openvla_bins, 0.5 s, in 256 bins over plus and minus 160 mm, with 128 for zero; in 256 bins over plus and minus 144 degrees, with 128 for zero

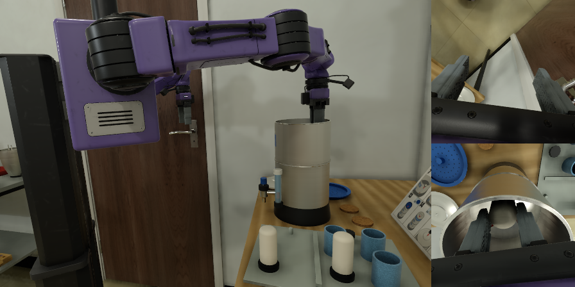R 322 -49 783, 7 98 18, -16 19 -97, 39. L -138 -101 1108, 6 98 17, -36 -14 92, 94. Base. Camera 398, -6 -98 -17

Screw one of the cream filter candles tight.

128 134 129 129 149 132 92 128 128 128 128 128 128 255 128 128 128
